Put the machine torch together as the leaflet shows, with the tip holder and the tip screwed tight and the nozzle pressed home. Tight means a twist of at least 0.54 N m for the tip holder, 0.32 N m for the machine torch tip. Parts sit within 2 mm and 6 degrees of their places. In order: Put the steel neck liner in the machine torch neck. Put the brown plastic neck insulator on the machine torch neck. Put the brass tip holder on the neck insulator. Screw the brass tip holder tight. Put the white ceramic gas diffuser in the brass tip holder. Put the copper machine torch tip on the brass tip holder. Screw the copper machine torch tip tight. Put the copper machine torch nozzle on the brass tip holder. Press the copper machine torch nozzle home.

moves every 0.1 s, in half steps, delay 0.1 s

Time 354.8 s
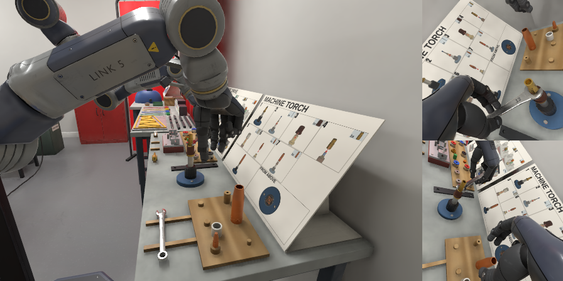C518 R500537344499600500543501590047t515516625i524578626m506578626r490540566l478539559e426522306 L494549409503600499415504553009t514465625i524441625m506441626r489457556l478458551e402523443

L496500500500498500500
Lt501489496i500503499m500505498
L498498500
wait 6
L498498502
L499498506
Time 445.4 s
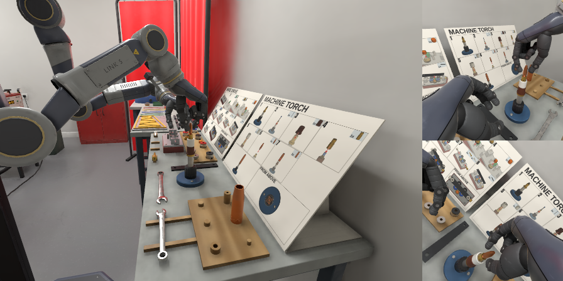C518 R485537392498600501587501550003t507535624i524559625m506545572r490541565l479540558e421527327 L468544425503575434404520519025t515473624i523433626m506433626r490460566l479460559e377533433

Rt503507499i498493499
Rt507508499i495491498
Rt508505500i496494499
Rt507504499
Ri498497498
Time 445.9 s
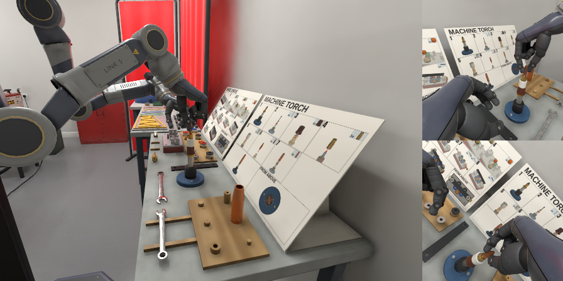C518 R485537392499600501587501550000t507540624i523553625m506545572r490541565l479540558e421527327 L468544425503575434404520519025t515473624i523433626m506433626r490460566l479460559e377533433

Rt507505499i497496498
Rt508505498
Ri497496498
R498500498t509506497i497495497
hold
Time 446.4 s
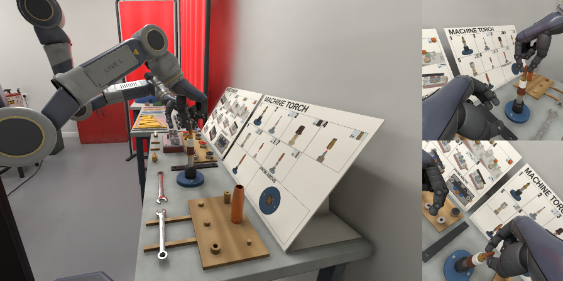C518 R485537392499600501587501550000t509538624i519555625m506545572r490541565l479540558e421527327 L468544425503575434404520519025t515473624i523433626m506433626r490460566l479460559e377533433

Rt508508498
Rt504500500i498501500
Rt503497500i499504500
Rt502495500i499505500
Rt500496500i501504500
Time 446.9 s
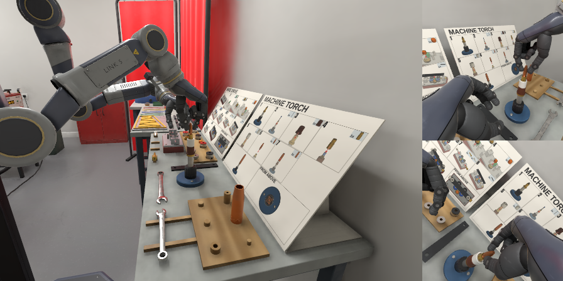C518 R485537392498600501587501550002t515535624i516559625m506545572r490541565l479540558e421527327 L468544425503575434404520519025t515473624i523433626m506433626r490460566l479460559e377533433

Rt494499500i505501500
Rt490503500i509498500
Rt489506500i509495500
Rt494506500i505494500
Rt501507499i500493499
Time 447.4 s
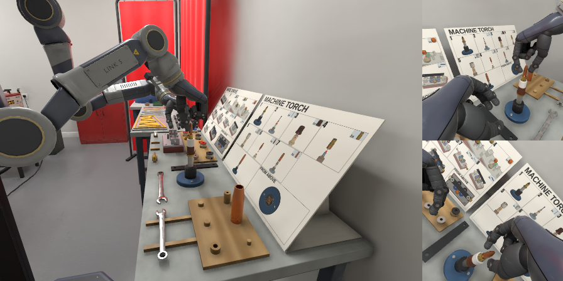C518 R485537392498600501587501550001t504536624i526558625m506545572r490541565l479540558e421527327 L468544425503575434404520519025t515473624i523433626m506433626r490460566l479460559e377533433

Rt506508499i496492498
Rt508508499i496492498
Rt507505499i497496499
Rt507504499
Rt507504499i497497498
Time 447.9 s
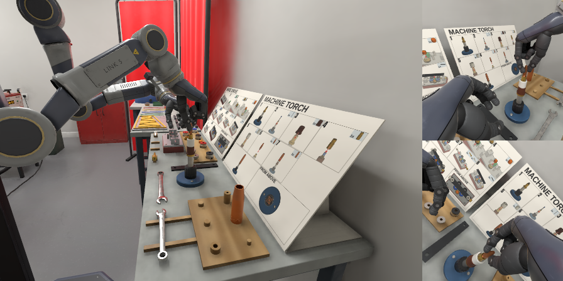C518 R485537392498600501587501550000t507541624i523553625m506545572r490541565l479540558e421527327 L468544425503575434404520519025t515473624i523433626m506433626r490460566l479460559e377533433

Rt508505498
Rt509505498i497496498
Rt509506498i497495498
Ri497495498
Rt507508498
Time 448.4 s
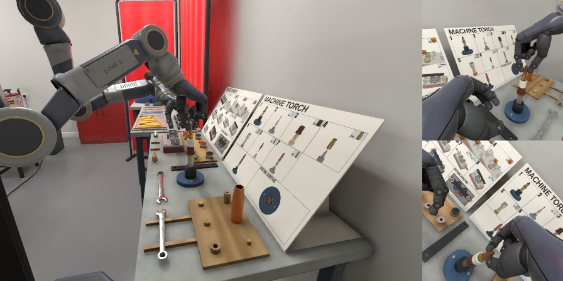C518 R485537392499600501587501550000t511537624i519555625m506545572r490541565l479540558e421527327 L468544425503575434404520519025t515473624i523433626m506433626r490460566l479460559e377533433

Rt506508497
Rt503498499i499502500
Rt503495500i499505500
Rt501496500i499505500
Rt496498500i503503500
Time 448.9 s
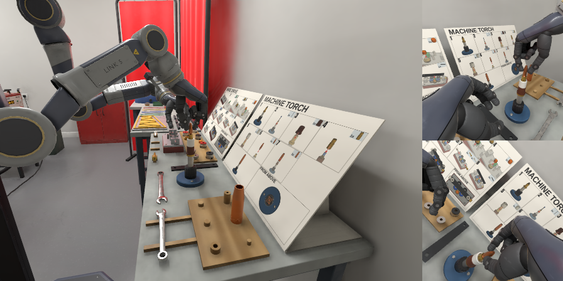C518 R485537392498600501587501550004t516534624i516560625m506545572r490541565l479540558e421527327 L468544425503575434404520519025t515473624i523433626m506433626r490460566l479460559e377533433

Rt491501500i507500500
Rt490504500i510496500
Rt492506500i507494500
Rt498507499i502494499
Rt504508499i497493498
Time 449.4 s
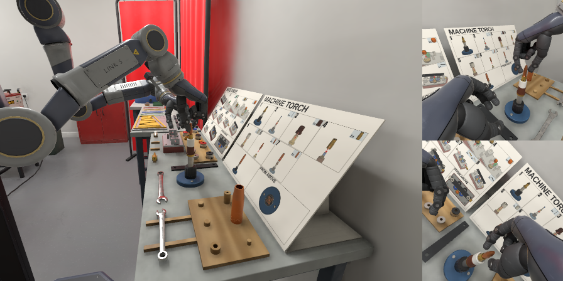C518 R485537392498600501587501550000t504537624i526557625m506545572r490541565l479540558e421527327 L468544425503575434404520519025t515473624i523433626m506433626r490460566l479460559e377533433

Rt508508499i496492498
Rt508505500i497495499
hold
Rt507504499i498496499
Ri497496498
